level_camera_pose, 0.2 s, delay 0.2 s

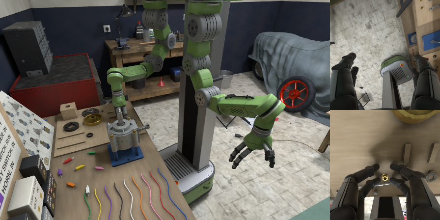R -261 616 926, 0 100 0, -40 0 92, 23, tips 19 -19 146, 18 19 147, -18 19 146, -18 -19 146. L 340 575 535, 0 100 0, -100 0 -3, 126, tips 18 74 147, 18 -74 147, -18 -74 147, -18 74 147. Base. Camera 645, 0 52 85, 100 1 0
R435654482500600500460500592023t500500500i500500500m500500500r500500500 L585644384500600500400500497126t500500500i500500500m500500500r500500500 B500500500

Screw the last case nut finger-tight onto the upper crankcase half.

R435656482500600500460500592022
